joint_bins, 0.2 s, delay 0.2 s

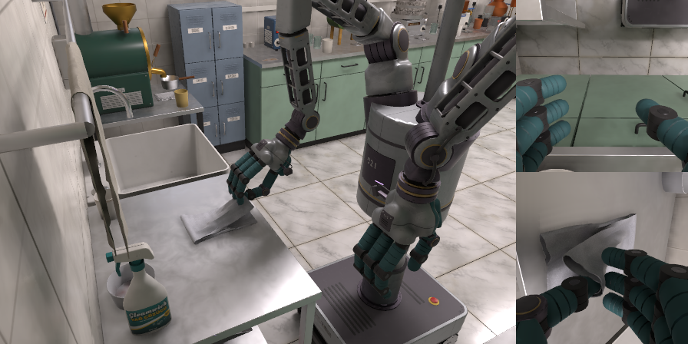R joints -20 59 -21 138 8 -58 1, 638 -139 954, 71 0 -70, 70 0 71, 0, tips 0 -15 230, 37 12 233, 0 14 234, -37 13 234. L joints 46 27 23 131 -65 31 32, 447 403 1007, 0 0 -100, -100 0 0, 95, tips 0 63 232, 37 -61 234, 0 -60 235, -37 -60 235. Torso joints 257. Camera 1034 856 1695, -36 -78 -52, -91 42 0

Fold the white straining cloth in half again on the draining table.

125 118 125 119 130 164 123 0 128 128 128 128 128 128 128 128 128 128 128 128 128 128 128 128 128 128 128 121 128 128 128 128 128 128 128 128 128 128 128 128 128
